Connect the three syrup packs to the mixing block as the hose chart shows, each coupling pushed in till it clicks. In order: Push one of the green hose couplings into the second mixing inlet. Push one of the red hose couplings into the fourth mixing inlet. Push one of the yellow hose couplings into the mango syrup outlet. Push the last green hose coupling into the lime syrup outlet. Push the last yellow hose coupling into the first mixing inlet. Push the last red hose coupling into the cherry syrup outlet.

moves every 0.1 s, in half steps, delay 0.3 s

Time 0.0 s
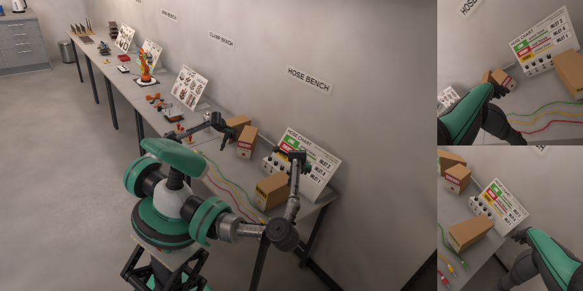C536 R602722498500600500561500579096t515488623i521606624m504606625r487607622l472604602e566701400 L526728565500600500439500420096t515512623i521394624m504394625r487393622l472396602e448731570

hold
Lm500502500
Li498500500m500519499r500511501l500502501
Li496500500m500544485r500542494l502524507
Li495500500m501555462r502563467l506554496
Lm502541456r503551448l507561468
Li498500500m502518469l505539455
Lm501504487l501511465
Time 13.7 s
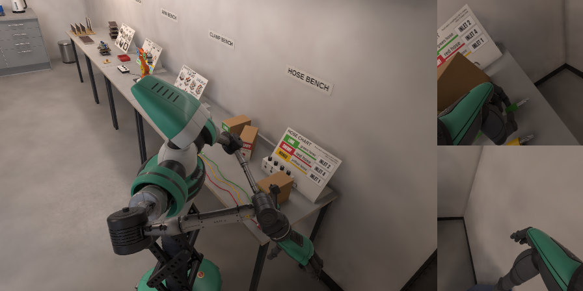C536 R562676359500600500597500475096t515488623i521606624m504606625r487607622l472604602e455648359 L592809508504600494419500441001t517465605i518442608m506456565r491460558l479460553e532728566

L496492491501492504500m500499499r500499499
L493484483500482504500e514502481
L488478477499472507500
L483474474499466509500r500498499l500499500
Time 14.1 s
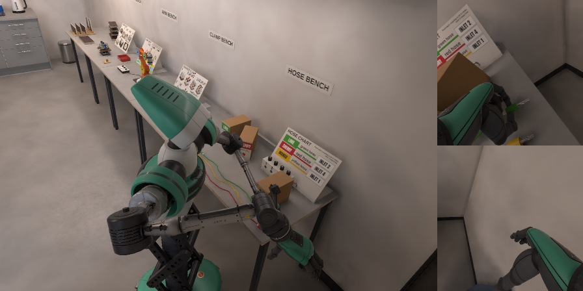C536 R562676359500600500597500475096t515488623i521606624m504606625r487607622l472604602e455648359 L592809508504600494419499441001t517465606i520443608m506455563r490459557l478459551e532728566

L479474476499464509500
L475476480497464510500
L471480488497464510500
L469482493497464510500
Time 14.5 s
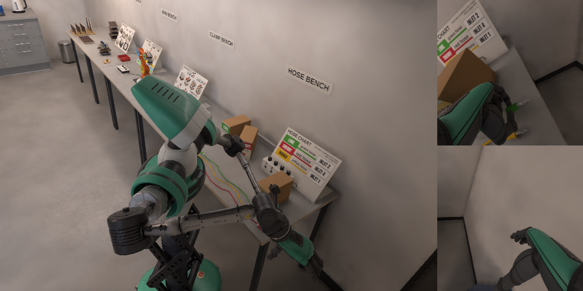C536 R562676359500600500597500475096t515488623i521606624m504606625r487607622l472604602e455648359 L589805504500600494431496428002t517465606i520443608m506455563r490458556l478459551e535729561

L465486499496464510500
L460488503496464510500
L457490511496464510500e489506504
L455490516496464510500e486504512
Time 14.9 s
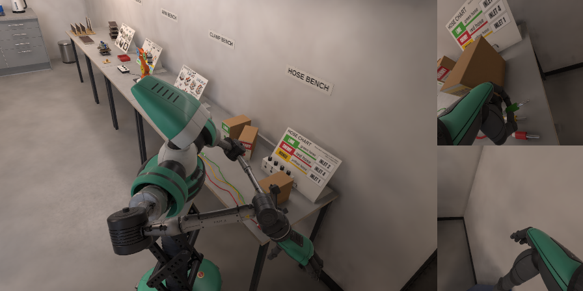C536 R562676359500600500597500475096t515488623i521606624m504606625r487607622l472604602e455648359 L583800501496600491453490412002t517465606i520443608m506455563r490457556l478458551e535732556

L453490528495462509500e480504525
L447494541497462508500e472504537
L444496559496464506500
L441498573495466504500
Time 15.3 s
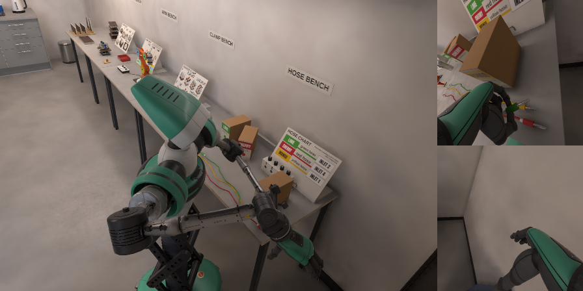C536 R562676359500600500597500475096t515488623i521606624m504606625r487607622l472604602e455648359 L574798502492599486478484404002t517465606i520443608m506455563r490457556l478458551e532734557

L443500583497468503500
L447502588499468503500t503485492i502516489
L457502591498470501500
L465504594500470500500
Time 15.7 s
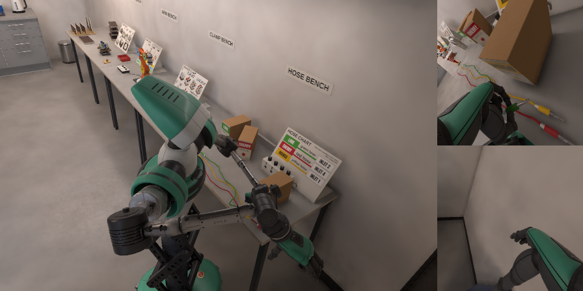C536 R562676359500600501597500475096t515488623i521606624m504606625r487607622l472604602e455648359 L563797513493598480505481402002t517465606i520443608m506455563r490457556l478458551e524733569

L476504596502472499500e469432562
L484506599505474496500
L492506598504476494500
L496508597505478496500
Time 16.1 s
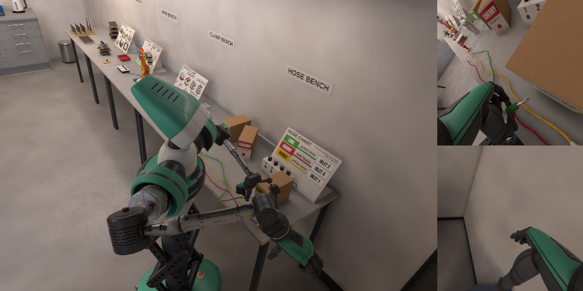C536 R562676359500600501597500475096t515488623i521606624m504606625r487607622l472604602e455648359 L554798532498598478527480406002t518466606i519443608m506455563r490457556l478458551e514724584

L514508594507478495500
L534510590509480494500
L554512580509482494500
L567512570509484494500
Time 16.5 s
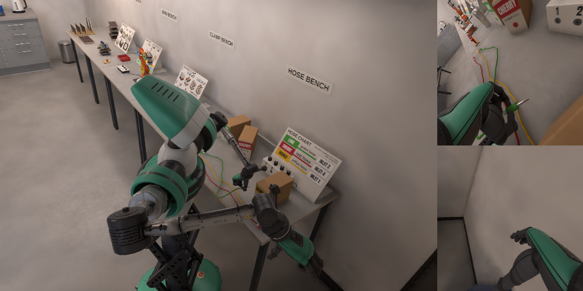C536 R562676359500600500597500475096t515488623i521606624m504606625r487607622l472604602e455648359 L551799553505598481543481412002t518466606i519443608m506455563r490457556l478458551e510709594

L576514560507488495500
L578514555507490497500
L575514552506492498500
L569514548504494499500
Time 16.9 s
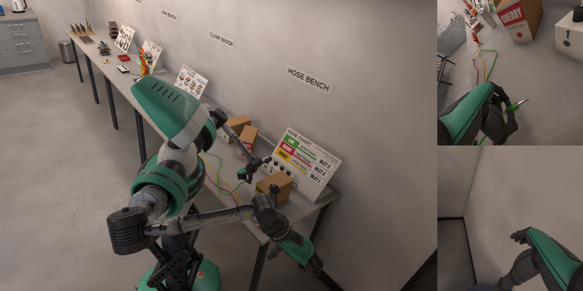C536 R562676359500600500597500475096t515488623i521606624m504606625r487607622l472604602e455648359 L562802570511599488554484417002t518466606i519443608m506455563r490457556l478458551e510708594

L554512537
L538508524
L520504511
hold
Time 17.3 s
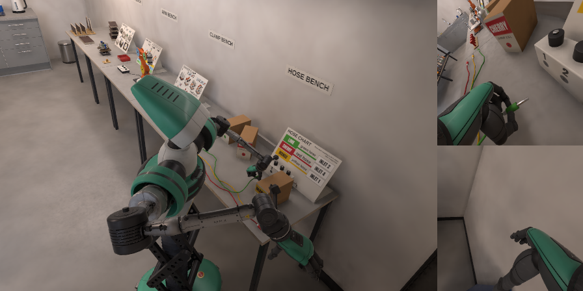C536 R562676359500600500597500475096t515488623i521606624m504606625r487607622l472604602e455648359 L577805582513599492559486421002t518466606i519443608m506455563r490457556l478458551e515716589

hold
hold
hold
hold
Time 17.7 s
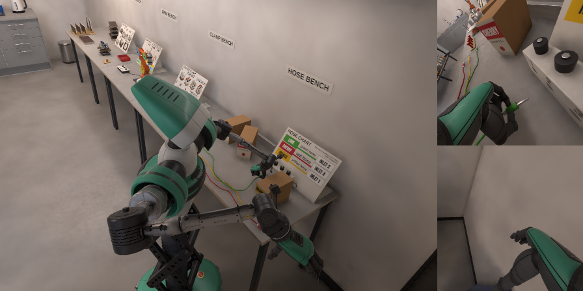C536 R562676359500600500597500475096t515488623i521606624m504606625r487607622l472604602e455648359 L583806585513599492559486421002t518466606i519443608m506455563r490457556l478458551e517719586

L509500507
L520500513
L526500517501502497500
L526500517
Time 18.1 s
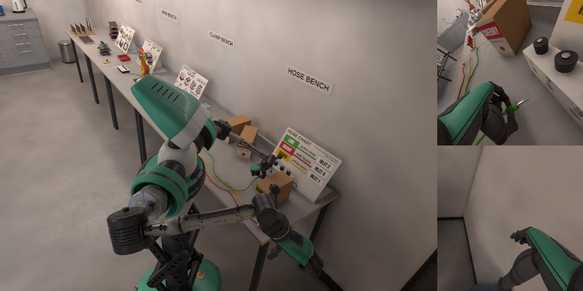C536 R562676359500600500597500475096t515488623i521606624m504606625r487607622l472604602e455648359 L583806585513599492559486420002t518466606i519443608m506455563r490457556l478458551e517719586

L526500517
L524500516t502485493
L519498514502502499500
L515498511
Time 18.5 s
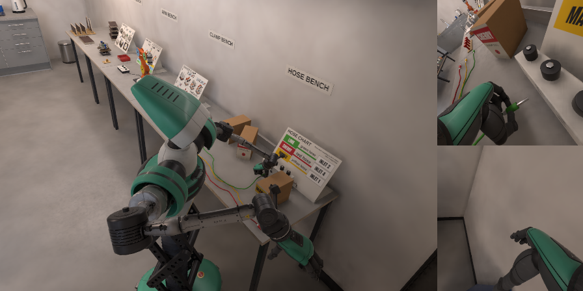C536 R562676359500600500597500475096t515488623i521606624m504606625r487607622l472604602e455648359 L589806589514599493558486420002t518466606i519443608m506455563r490457556l478458551e520721583

L513500510
L511500506499500498500
L509500505
L507500508
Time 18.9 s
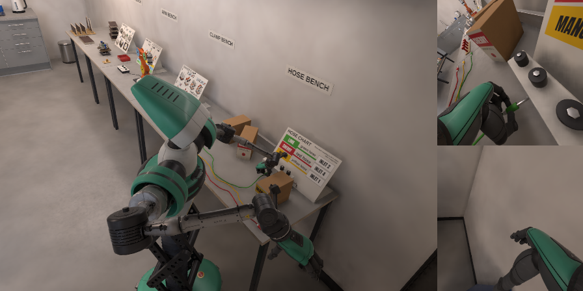C536 R562676359500600500597500475096t515488623i521606624m504606625r487607622l472604602e455648359 L592806591514599493557486419002t518466606i519443608m506455563r490457556l478458551e522721581

L506500504
L503498501
hold
hold
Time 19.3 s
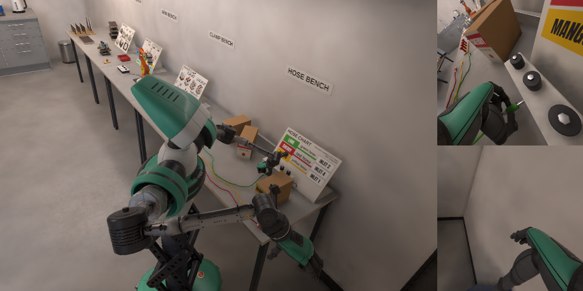C536 R562676359500600500597500475096t515488623i521606624m504606625r487607622l472604602e455648359 L594807593515599493557486419002t518466606i519443608m506455563r490457556l478458551e523722580

L506498504
L513498510
L515500511
L516500513
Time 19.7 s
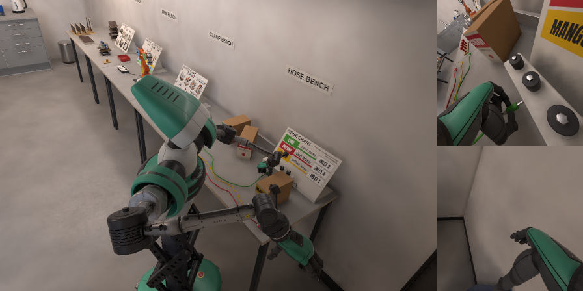C536 R562676359500600500597500475096t515488623i521606624m504606625r487607622l472604602e455648359 L594806593515599493557486419002t518466606i519443608m506455563r490457556l478458551e524722579

L519500514
L519498514
L521498515
L521500515
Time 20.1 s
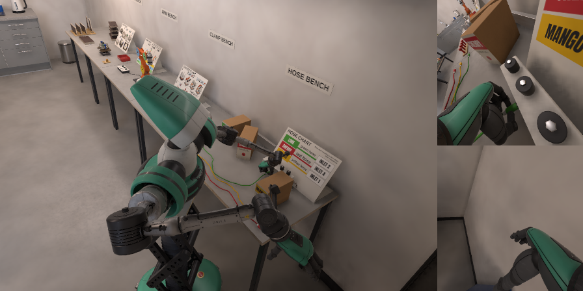C536 R561676359500600501597500475096t515488623i521606624m504606625r487607622l472604602e455648359 L597806595514599493557486419002t517466606i519442608m506455563r490457556l478458551e526723577

L521498515
L519498514
hold
Lt504485491i503516490
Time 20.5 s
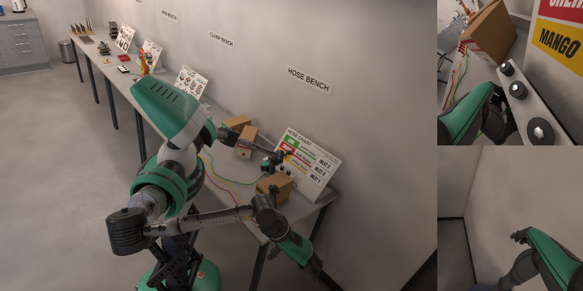C536 R561676359500600501597500475096t515488623i521606624m504606625r487607622l472604602e455648359 L599806597514599493558486419002t516466606i519442608m506455563r490457556l478458551e528723575

L510498509500500500500
hold
L510498509
hold
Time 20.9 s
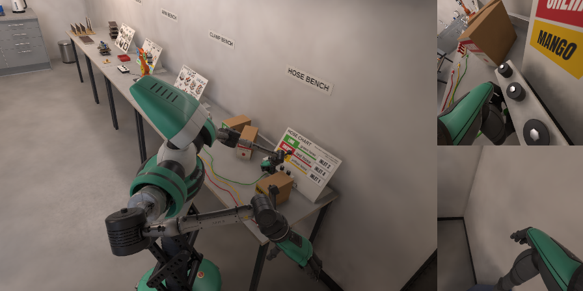C536 R561676359500600501597500475096t515488623i521606624m504606625r487607622l472604602e455648359 L600806597514599493558486419002t514465606i519442608m506455563r490457556l478458551e530723573

L509498507
L501498502
L494498496t504488494i502513492
Lt501496498i501505498
Lt498500500i498500500
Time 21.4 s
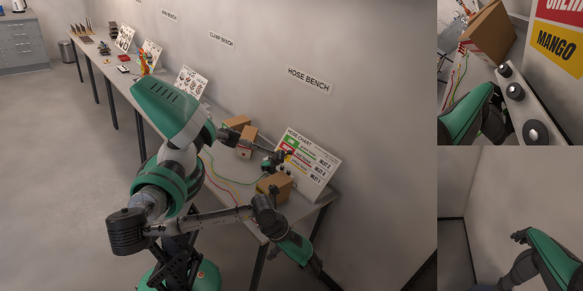C536 R561676359500600501597500475096t515488623i521606624m504606625r487607622l472604602e455648359 L600806597515599493558486419002t515465606i519442608m506455563r490457556l478458551e529723574

L500490500t498501500i496499500
L497482497t499502499i499498499
L494472496t499503500i499498499
L491468495500502500500t500505501i499493499m500501502r500501501l500501501
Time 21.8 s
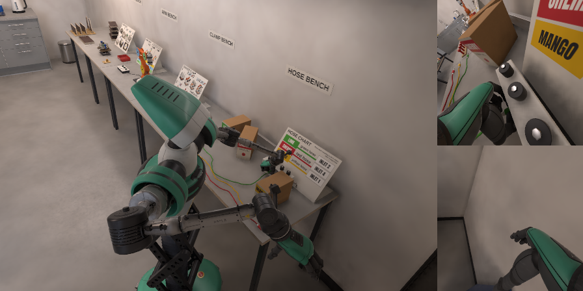C536 R562676359500600500597500475096t515488623i521606624m504606625r487607622l472604602e455648359 L600806597515599493558486419003t515466606i519441609m506455563r490457556l478458551e529723575

L489474494499508498500t502503501i499495500m500501505r500501502l500500503e482478531
L489484494500516496500m500500506r500502506l500501504
L489486494501524493500t502506501i499494500m500500506r500501504l501502506
L485484491501532491500t500510501i498489500m500500506r500501507
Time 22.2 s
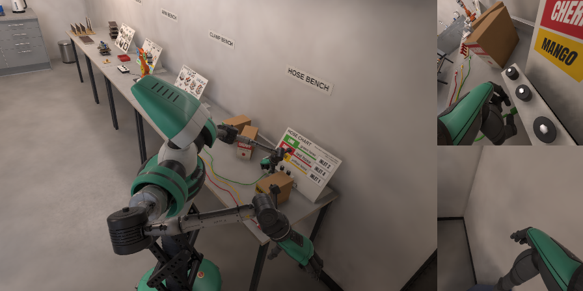C536 R562676359500600500597500475096t515488623i521606624m504606625r487607622l472604602e455648359 L598800596515599493557486419009t514470606i518436608m506455564r490457556l478458551e526721579

L485480489501536491500t499515504i497485504m500501505r500501505l500501502
L484478487501536491500t498515510i498484512r500501503l500500502
L486478486503536490500t499514515i499487516r500500502
L487478484503536490500t502510512m500500501r500500501
